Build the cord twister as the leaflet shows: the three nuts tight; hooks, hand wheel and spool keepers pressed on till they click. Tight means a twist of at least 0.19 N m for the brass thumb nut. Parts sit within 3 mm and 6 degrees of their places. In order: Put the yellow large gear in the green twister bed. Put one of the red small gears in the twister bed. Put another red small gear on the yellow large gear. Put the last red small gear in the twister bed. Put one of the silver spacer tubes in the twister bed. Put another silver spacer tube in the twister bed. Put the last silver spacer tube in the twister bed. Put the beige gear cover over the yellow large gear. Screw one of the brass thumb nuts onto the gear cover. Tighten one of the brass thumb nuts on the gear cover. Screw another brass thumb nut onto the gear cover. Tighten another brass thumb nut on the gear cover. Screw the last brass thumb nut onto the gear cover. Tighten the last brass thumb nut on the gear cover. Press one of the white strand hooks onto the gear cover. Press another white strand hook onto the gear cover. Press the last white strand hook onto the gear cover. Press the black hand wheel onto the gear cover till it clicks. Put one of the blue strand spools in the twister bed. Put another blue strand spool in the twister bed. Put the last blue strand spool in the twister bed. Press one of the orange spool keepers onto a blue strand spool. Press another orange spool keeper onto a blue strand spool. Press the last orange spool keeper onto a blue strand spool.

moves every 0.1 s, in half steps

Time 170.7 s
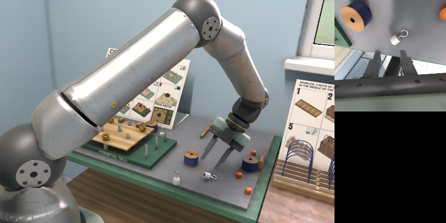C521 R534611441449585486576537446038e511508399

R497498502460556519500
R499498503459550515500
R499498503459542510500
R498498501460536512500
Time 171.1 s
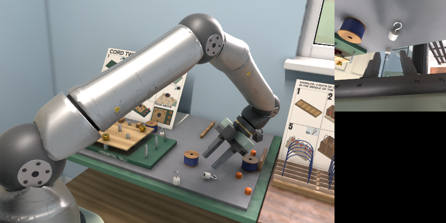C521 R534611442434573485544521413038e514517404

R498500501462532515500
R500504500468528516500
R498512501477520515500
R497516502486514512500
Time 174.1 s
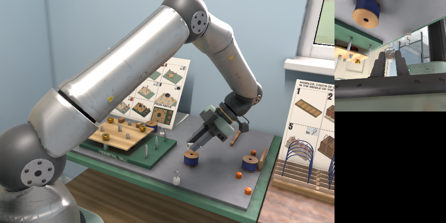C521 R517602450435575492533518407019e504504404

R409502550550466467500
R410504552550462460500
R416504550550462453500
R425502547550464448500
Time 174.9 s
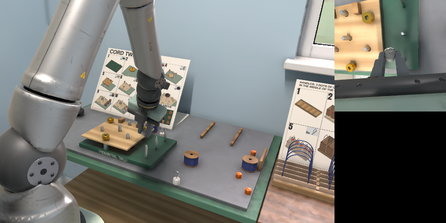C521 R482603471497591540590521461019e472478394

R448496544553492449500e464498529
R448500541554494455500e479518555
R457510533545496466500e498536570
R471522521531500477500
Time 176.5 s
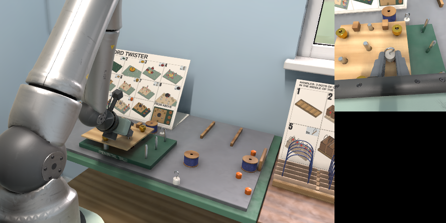C521 R469609480532560573591501459019e466487414

R500522500
R500514500
hold
hold
R499502498
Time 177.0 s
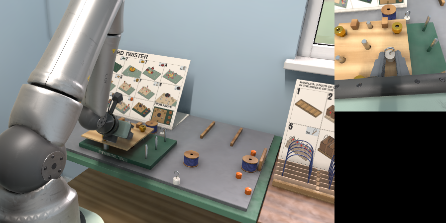C521 R469611481532559574591501459019e467489417

R499498498
R499496498
hold
hold
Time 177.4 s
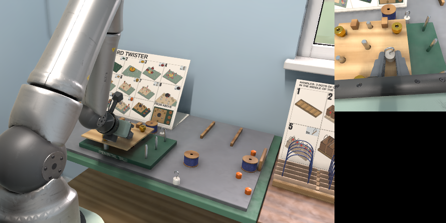C521 R469610480532560573591500459019e466489416

hold
R498502501
R498504501498500501514
R500504500498500501509
hold
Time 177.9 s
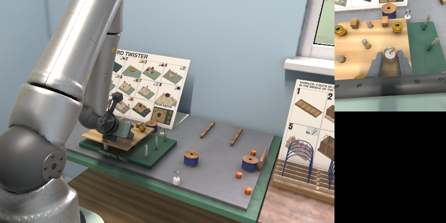C521 R469611481532561573591500459028e466489416

hold
R500496500
R500476500
R501452497
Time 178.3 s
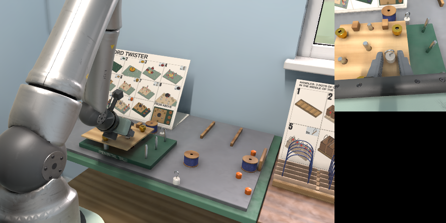C521 R469607480532561573591501459028e466487414

R506428491497500502500
R518418483492500505500
R542450455476502511500
R563490432463502517510
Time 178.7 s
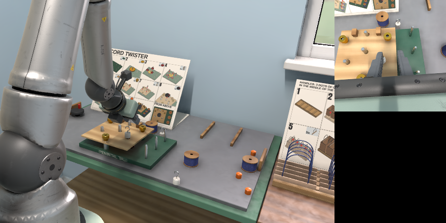C521 R476594473529572564591501458030e459474394

R556504439467502515500
R541504456476500511500
R529506467481500510500
R531506468481502508500
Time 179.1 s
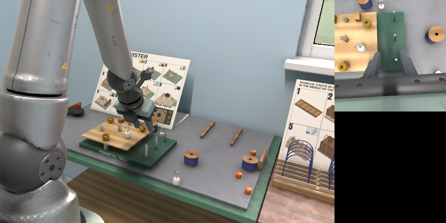C521 R485595463522584549591501458038e457471386

R528504470483502507500
R532502465482500509500
R541502456479500511500
R543504453474502512500
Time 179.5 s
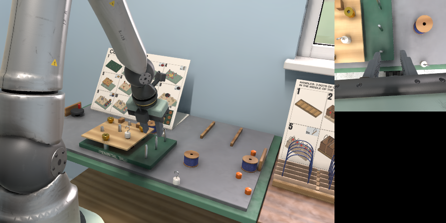C521 R493596455515592536591502458038e451471387

R547506448472504511500
R560506432464502514500
R570508421459502517500
R560534432463502517500
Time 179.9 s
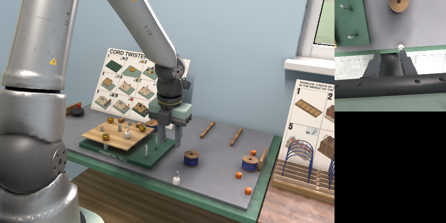C521 R506598440504599509590500456038e453473394

R542562451474502512500
R521566474487502506500
R506550491
R500528500
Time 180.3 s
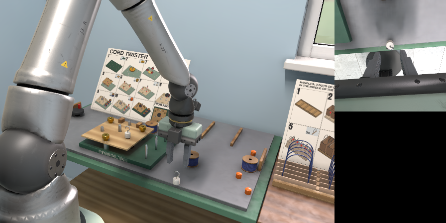C521 R510610435500600500589500455038e461480406

R498510501500500500500
R500500500
hold
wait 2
R501520502
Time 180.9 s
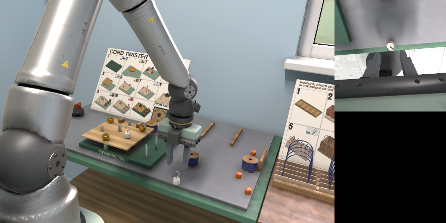C521 R510611435500600500589500455038e462481406

R501544502
R500556500
R502554499
R500542500
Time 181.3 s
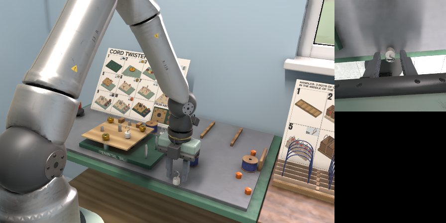C521 R510623435500600500589500455038e468486413

R500528500
R500514500
hold
hold
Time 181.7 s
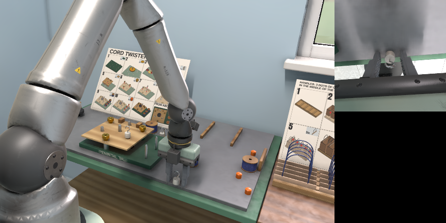C521 R510626435500600500589500455038e470489414

R500500500500500500462
hold
R500500500
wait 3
R500482500
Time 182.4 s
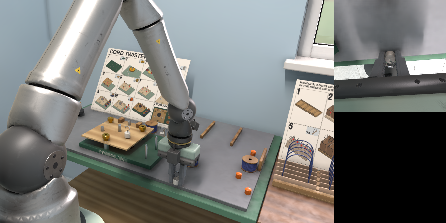C521 R510626435500600500589500455019e470489414

R498460501
R489434505499498498500
R477420513500496500500e438460464
R452424525498492501500e435464463
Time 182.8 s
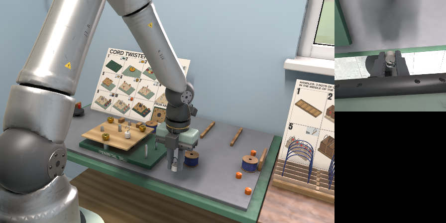C521 R508612437500600501590500456019e461481408

R431442538498488501500e440470467
R415468546500488500500
R409488550500486500500
R407498556500484500500
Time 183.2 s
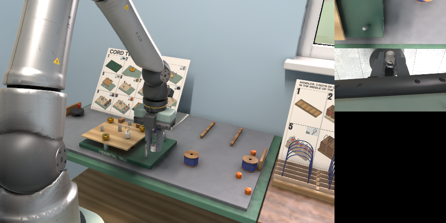C521 R490604446500600500594500465019e449477403

R411500558500486500500
R415500563500486500500
R419500570501484502500
R422500575501484502500
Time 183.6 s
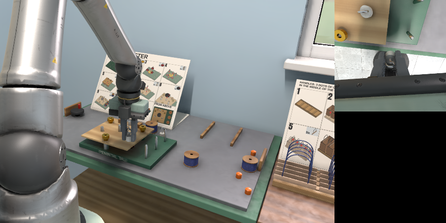C521 R471604460500600500597500477019e441479406

R427500579500486500500
R432500583500486500500e464528540
R436502585501484502500
R438506584501484502500
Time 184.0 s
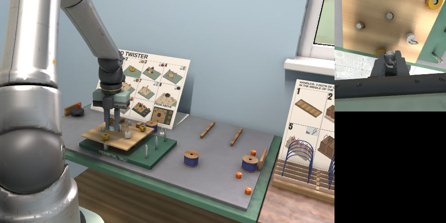C521 R455604478500600500599500488019e433485415

R443508578500488500500
R456514560500490500500
R472518538
R490512518503498501500
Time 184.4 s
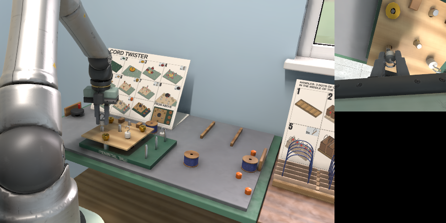C521 R445607492500600499600500496019e429492423

hold
hold
hold
R499506498498500501500
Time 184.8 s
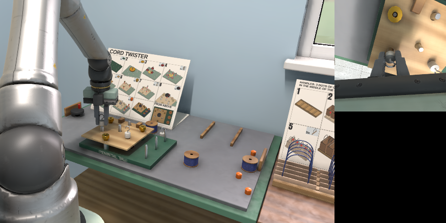C521 R445607492500600500600500496019e429492423

R499512498
R498514501
R500516500
R500518500
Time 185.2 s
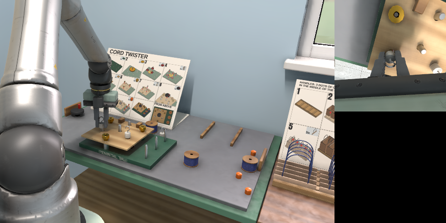C521 R444610492500600499600500496019e430494425

R500520500
R502512499
hold
hold
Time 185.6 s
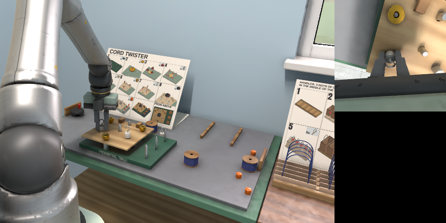C521 R444612492500600500600500496019e430494426

R500502500
R500496500
hold
R500496500
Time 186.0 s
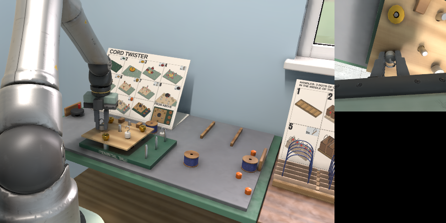C521 R444611492500600499600500496019e430494425

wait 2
R500502500
R500504500500500500515
R500504500500500500509
hold
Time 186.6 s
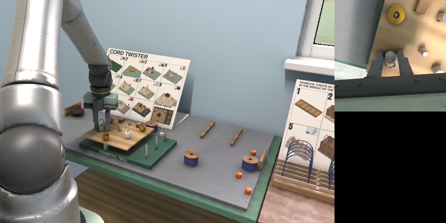C521 R444612492500600499600500496028e430494426

hold
R500496500500500500510
R500476500
R502452499
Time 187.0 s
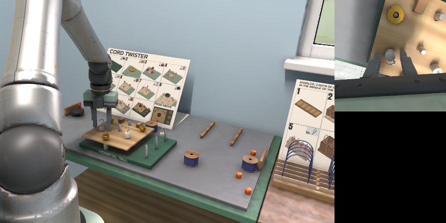C521 R444608492500600499600500496038e430493425

R508426502
R522416507e505474471
R557444518500502500500
R591482529500504500500
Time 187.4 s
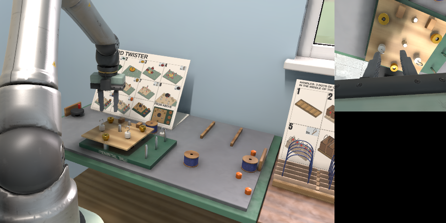C521 R453594495500600500600500495038e432489420

R608502534500504500500
R607502532500504500500
R607502532500504500500
R608502534500504500500
